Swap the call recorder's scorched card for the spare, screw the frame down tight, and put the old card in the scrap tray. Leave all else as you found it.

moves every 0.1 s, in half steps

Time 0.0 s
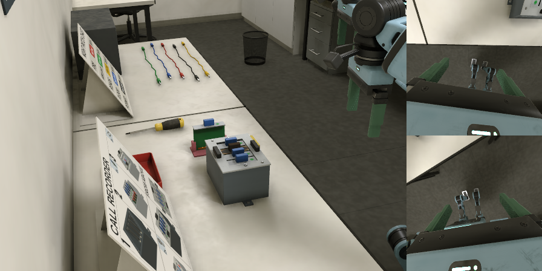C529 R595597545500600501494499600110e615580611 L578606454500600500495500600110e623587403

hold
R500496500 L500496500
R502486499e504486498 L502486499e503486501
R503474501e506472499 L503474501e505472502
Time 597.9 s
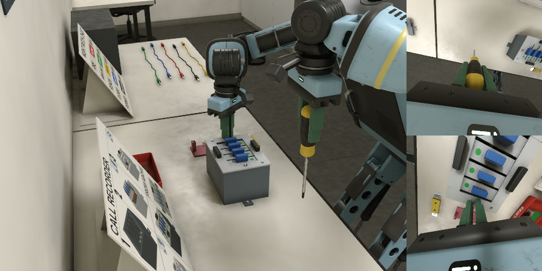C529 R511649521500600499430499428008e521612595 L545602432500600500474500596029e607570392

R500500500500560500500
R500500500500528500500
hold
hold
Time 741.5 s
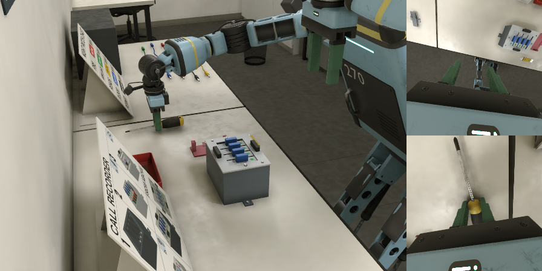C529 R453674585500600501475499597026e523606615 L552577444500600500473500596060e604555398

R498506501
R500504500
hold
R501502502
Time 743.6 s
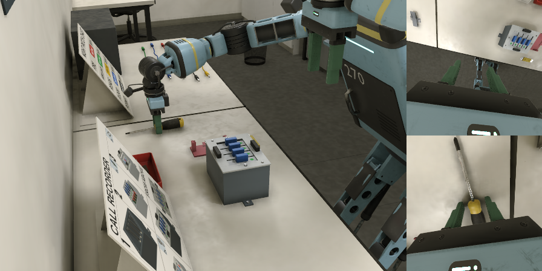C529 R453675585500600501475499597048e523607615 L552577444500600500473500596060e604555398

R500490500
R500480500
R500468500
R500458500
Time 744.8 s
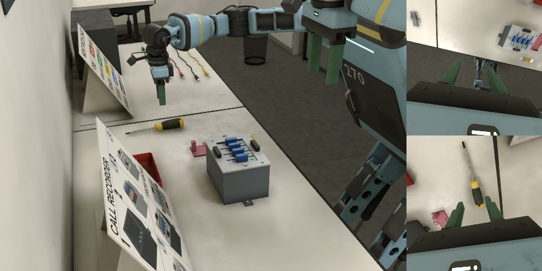C529 R460648585499600501478499598048e525596626 L552577444500600500473500596060e604555398

R543464499499506498500
R546466500500506500500
R544468501500506500500
R543468499499506498500
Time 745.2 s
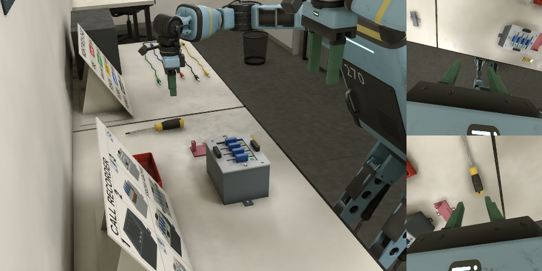C529 R468641585499600501482499598048e528593634 L552577444500600500473500596060e604555398

R542468497499506498500
R542468497
R543466499500504500500
R545464498500506500500
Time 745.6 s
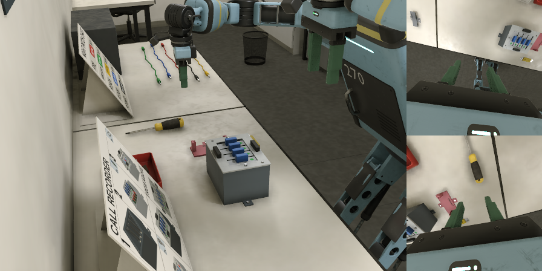C529 R479633585499600501487499599048e532591639 L552577444500600500473500596060e604555398

R545464498499506498500
R543466499499506498500
R542464497499506498500
R542464497500506500500
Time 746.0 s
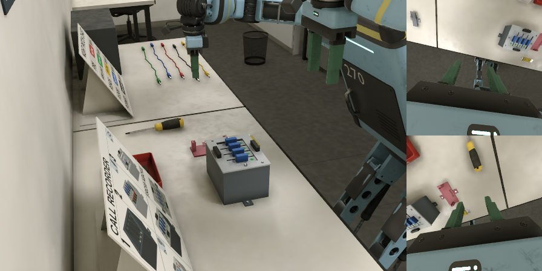C529 R489625584500600500491499600048e535589643 L552577444500600500473500596060e604555398

R539468499500504500500
R532472499499504498500
R524478501499504498500
R518486501
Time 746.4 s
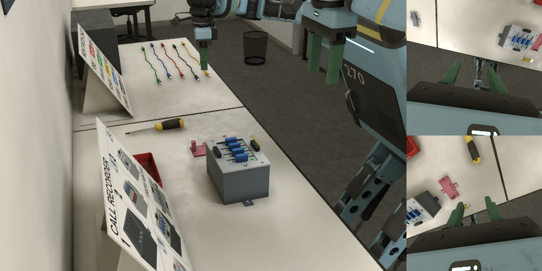C529 R495619584500600500494500600048e537587646 L552577444500600500473500596060e604555398

R511492500
hold
R500500500
hold
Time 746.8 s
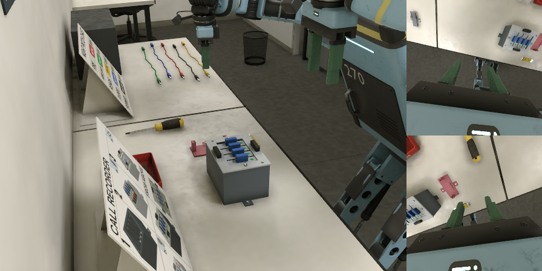C529 R496618584500600500494500600048e537586646 L552577444500600500473500596060e604555398

hold
hold
hold
hold
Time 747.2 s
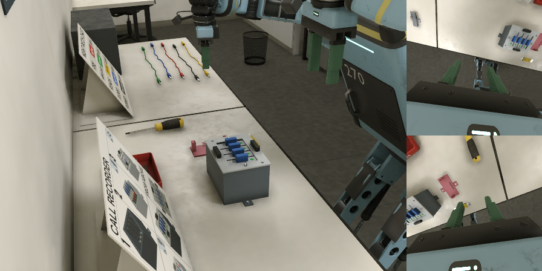C529 R496618584500600500494500600048e537586646 L552577444500600500473500596060e604555398

hold
hold
hold
hold
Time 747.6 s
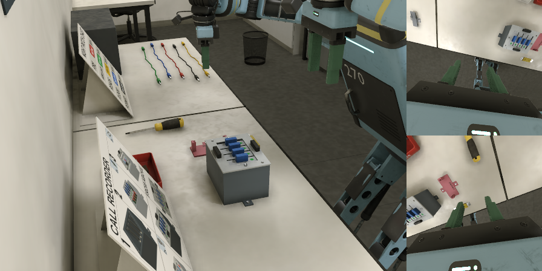C529 R496618584500600500494500600048e537586646 L552577444500600500473500596060e604555398

done
